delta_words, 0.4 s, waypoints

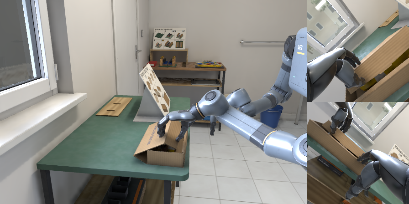R 210 437 1018, -35 93 6, -93 -35 8, 96, tips 17 -13 122, 29 104 124, 6 107 124, -18 107 121. L 65 400 866, -31 95 6, 91 32 -28, 46, tips 17 -15 124, 26 -78 125, 6 -78 125, -15 -79 121. Base. Camera 489, 0 29 96, 100 1 0

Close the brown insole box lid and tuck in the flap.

R right 2 down 20 away 2 tipright 5 close 9t500500500i499487503m500488502r500500500 L left 2 down 6 tipright 1 open 1t500500500i500501499m500500500r500499500 B500500500
